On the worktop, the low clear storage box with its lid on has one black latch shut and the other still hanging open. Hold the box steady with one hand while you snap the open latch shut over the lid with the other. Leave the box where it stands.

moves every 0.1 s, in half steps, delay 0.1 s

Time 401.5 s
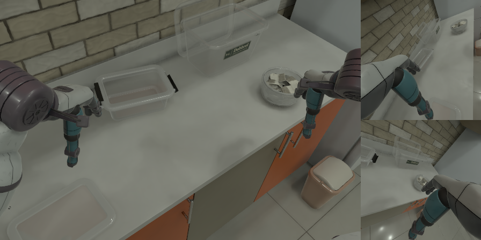C548 R590640393500600500514500599119t521486652i530630654m506630655e695613331 L453633362500600499486499401119t521514652i530370654m506370654e396652269

hold
R489504509500500504500t500503501i500497501m500496500 L504504516t500497501i500503501m500504500
R473512525499500510500t500507501i500493501m500493500 L507512539t500493501i500507501m500507500
R453522546498500516500t500510501i500490501m500490500 L512520567t500490501i500510501m500510500
R439528562497500523500t500506500m500495500 L514526589t500489500i500510500m500511500
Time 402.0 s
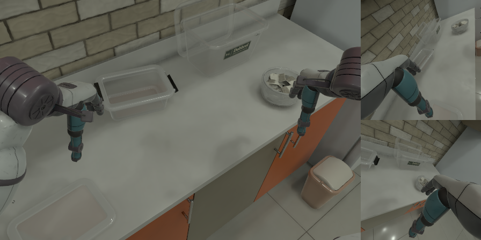C548 R585642398493600499514502599108t521494653i530622655m506623654e692616335 L454635370501600499486499401108t522506653i530378655m506377654e396650274

R431532564497500527500t500505500i500497500m500495500 L518530599t500490500i500509500m500511500
R429532565497500527500t500501500i500501500m500499500 L518530599t500490500i500510500m500511500
R429532565497500527500t500510501i500495500m500496500 L518528599t500494500i500510500m500510500
R429532565499500528500t500502500i500499500m500498500 L518528599t500494500i500503500m500505500
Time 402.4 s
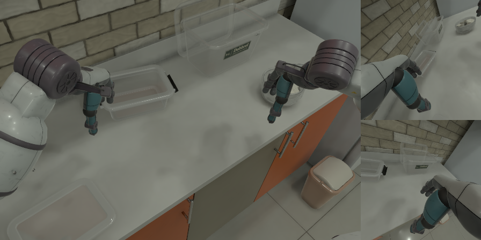C548 R569649411475597495513508599100t521499653i530619655m506619654e683625344 L458641391500600498486498401083t522495653i530391655m506391654e398645286

R429532565499502528500t500503500m500499500e464546532 L518530599504502500500t500495500i500503500m500504500
R429532565499502528500t500497500i500500499m500499500e458544533 L518530599m500501500
R429532565499500528500t500498500i500499500e457546531 L518528599t500487500i500509500m500505500
R429534565499500528500i500499500 L518528601t500499500i500501500m500501500e524490568
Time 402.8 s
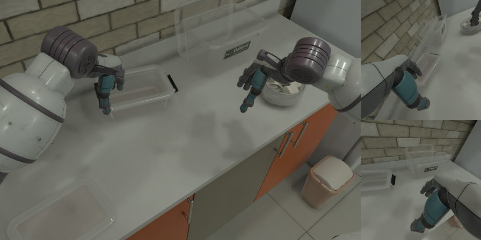C548 R553655425457590493511513599097t521500654i530616654m506617654e674635351 L461647412501600498485499401072t522488653i530395655m506395654e402641299

R429532565497502529500 L520528600
R429534567497502529500 L518532601
R427532567499502528500 L518528599m500499500
R427534565499502528500 L518528599e536492568
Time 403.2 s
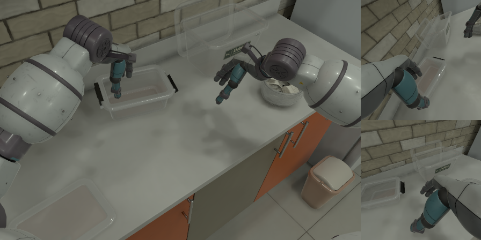C548 R537662439440580491509518598097t521500654i530617655m506617654e662645357 L465654433501600498485498401074t521489653i530395655m506395654e409638314

R427534563499502528500 L517530597e538500568
R429538563499502528500 L517538597
R436542556499502524500 L515548579
R447546542499502522500 L510556553
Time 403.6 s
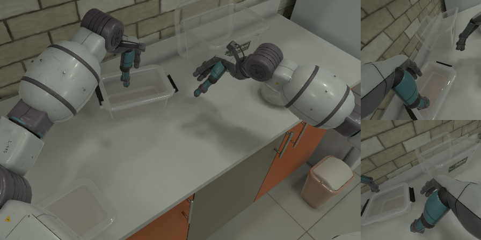C548 R521669451427567489505522597097t521500654i530617655m506617654e649656361 L468662452501600498485498401074t522489653i530394655m506395654e417638328

R462542523500502518500 L503552526504500502500
R480538504502502514500 L501542506
R494526499501502510500 L500526498
hold
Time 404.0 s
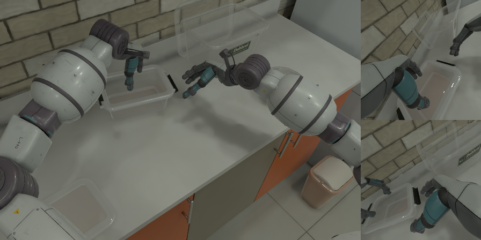C548 R516677454420559489504523597097t521500654i530617655m506617654e646665361 L469671456500600500485500401074t522489653i530394655m506395654e418640329

hold
hold
hold
L501510506
L500526514
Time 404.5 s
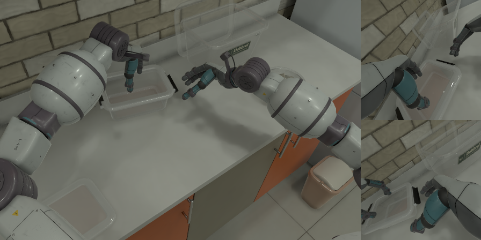C548 R516677454420559490504523597097t521500654i530617655m506617654e646665361 L469672456500600500485500401074t521489653i530394655m506395654e418640329

L498536516
L497534510
L498526502
L498520498
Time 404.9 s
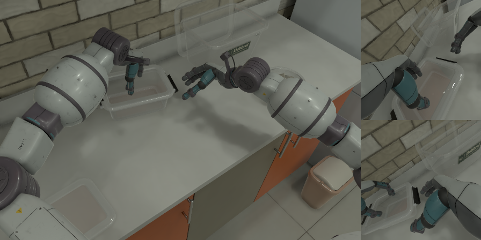C548 R516677454420559490504523597097t521500654i530617655m506617654e646665361 L468677458500600500485500401074t521489653i530394655m506395654e418641330

L498522500
hold
L498524502
hold
Li500501499
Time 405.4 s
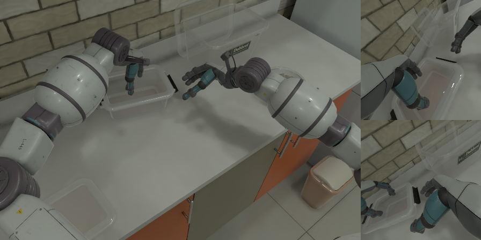C548 R516677453420559490504523597097t521500654i530617655m506617654e646665361 L469677458500600500485500401074t521489653i530394655m506395654e418641330

hold
Lt501501501
R495526507 L498524500
R487562514 Li500499501
R477584513
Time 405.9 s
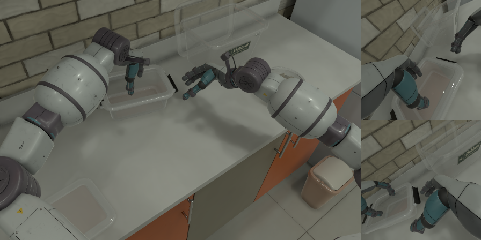C548 R515680454420559490504522597097t521499654i530617655m506617654e645668361 L469677458500600499485499401073t521488653i530395654m506394654e418641330

R470574503
R465550492 Lt501502500
R460526487 L498526500
R467506490 Lm500499501
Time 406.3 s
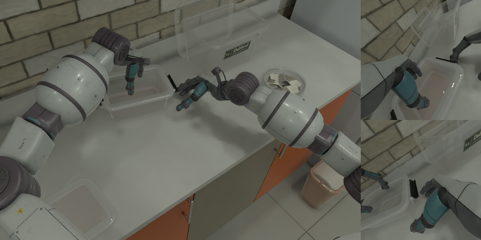C548 R509693453420559489504523597097t521499654i530617655m506617654e640674361 L469677458500600500485500401073t521489654i530395655m506395654e418641330

R479492494
R492486501
R498484504 Lt502502500
R503486506 Li501499500
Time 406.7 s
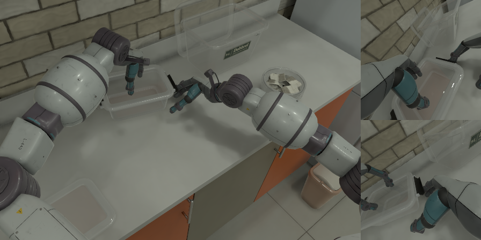C548 R505691452420559490504523597097t521499654i529617655m506617654e639672361 L469677458500600500485500401074t521489653i530395655m506395655e418641330

R507488505
R509490507 Lt502502500
R509488507 Li500498499
R507486507i502498500
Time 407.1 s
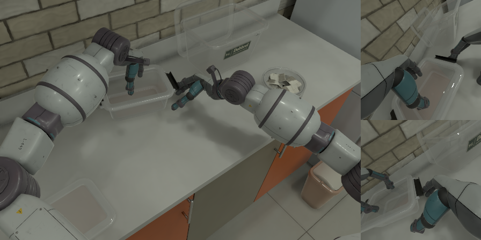C548 R507688453420559490504523597097t521499654i529617655m506617654e640671362 L469677458500600500485500401074t521489653i530395655m506395655e418641330

R505484505 Lt502502500i500499499
R505482505 Li500501500
R502480504 Lm499498500
R498480504i499501500 Li500501501
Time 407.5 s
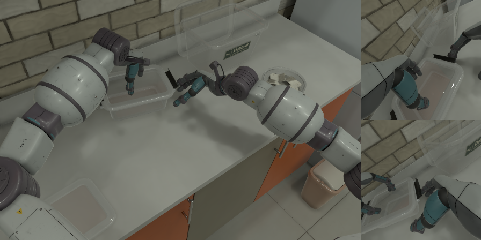C548 R509684453420559490504523597096t521499654i531616655m506617654e641668362 L469677458500600500485500401075t521490653i530394654m506395654e418641330

R494482503
R492486501 Lm500498501
R490492499 Lt503502501
R488498499 L498524500500500500500
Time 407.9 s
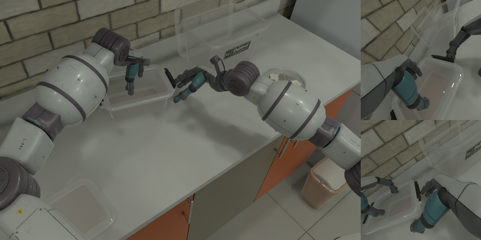C548 R508680453420559490504523597097t521499654i530617654m506617654e640666362 L469677458500600500485500401074t521489653i530395655m505395654e418641330

R488502499
R492504501 L498526500i499500500
hold
hold
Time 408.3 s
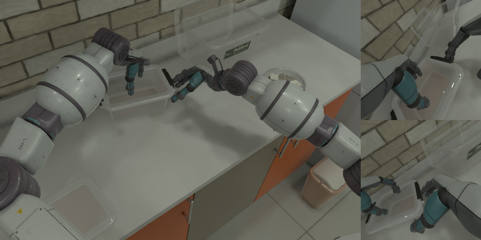C548 R506679452420559490504523597097t521499654i529617654m506617654e639666362 L469677458500600500485500401074t521489653i530394655m505394654e418641330

Ri501499500 Lt503503501i500501500
Lm501498501
R496506504 Lt503504500
R495506507 Lt502505500
R495506505 Lt501499500i500502500m500501500
Lt500493500i500505500m500503500
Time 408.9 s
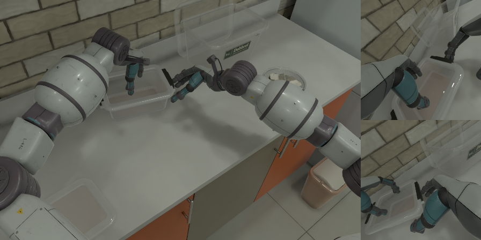C548 R506680453420559490504523597097t521499654i530617654m506617654e639666363 L469677458500600500485500401074t521489654i530395655m506395655e418641330

Lt500492500i500506500
Lt501493500i500504500
R501498506t500497500i501502501m500502500 L496518502t501495500i500502500m500502500
R511484509t500494500i501505501m500506500 L496496502t501504501i500494501m500493500
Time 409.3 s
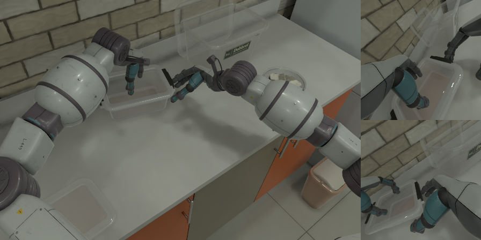C548 R506679453420559490504523597098t521499653i530617655m506617654e639666363 L469677458500600499485499401071t521488654i530397655m506395654e418641330

R521462512t500491500i500506501m500509500 L496466502t501513501i500482501m500482501
R519436510t500490498i500507499m500511500 L498426500t500524499i500478500m500476500e507482507
R510418503i499508498 L502404496t500521497i500481497m500482499
R504422498i500506498 L502408496m500491499
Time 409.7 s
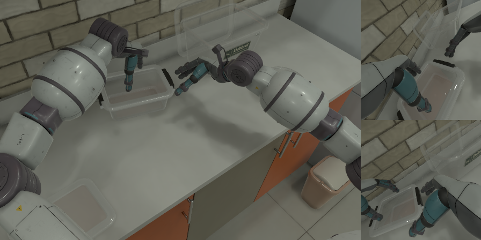C548 R509667455420559489504523597119t521488652i530627654m506629655e640660363 L468665458500600500485500401116t521509653i530374655m506372655e419637331

R502438500i500503499 L500428500
R500458502 L500450502
R500472504 L498466502t500501500
R500486500 L500482502
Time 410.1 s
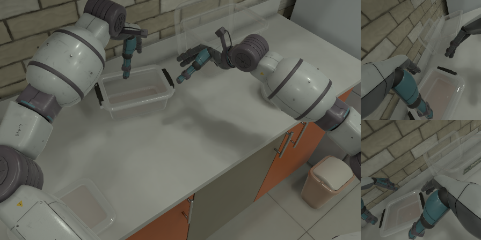C548 R510657455420559489504523597119t521486652i530630653m506630655e639653364 L468653458500600500485500401119t521514652i530376655m506370654e421632332

hold
hold
R500500502 L500502500
hold
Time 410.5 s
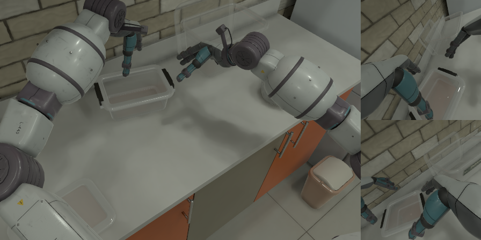C548 R510656455420559489504523597119t521486652i530630653m506630655e639653364 L468652458500600500485500401119t521514652i530376655m506370654e422632333

R500500500
R502498498
R504496498
hold
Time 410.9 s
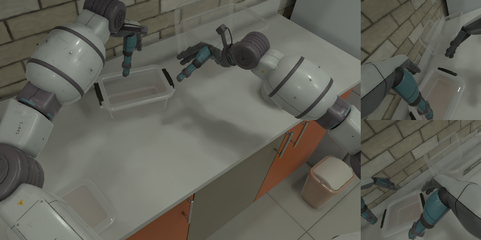C548 R510656454420559490504523597119t521486652i530630653m506630655e639653363 L468652458500600500485500401119t521514652i530376655m506370654e422632332

hold
hold
hold
hold
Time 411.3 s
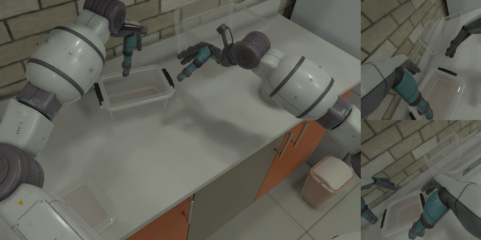C548 R510656454420559489504523597119t521486652i530630653m506630655e639653363 L468652458500600500485500401119t521514652i530376655m506370654e422632332

hold
hold
hold
hold
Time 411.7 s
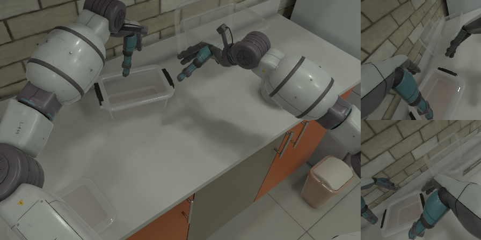C548 R510656454420559489504523597119t521486652i530630653m506630655e639653363 L468652458500600500485500401119t521514652i530376655m506370654e422632332

done
